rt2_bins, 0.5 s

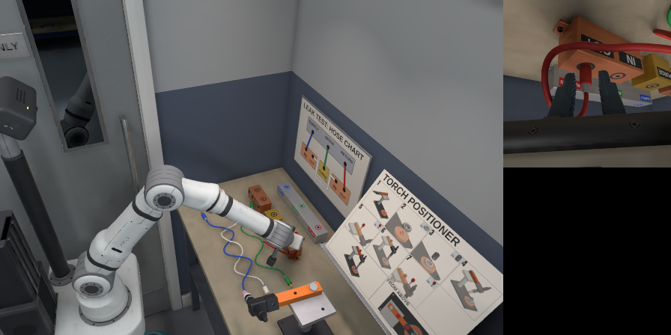R 703 2 924, 45 45 -77, -72 70 -2, 25. Camera 261 -825 1975, 25 74 -62, 95 -30 4

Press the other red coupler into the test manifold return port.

0 103 132 147 146 165 81 196
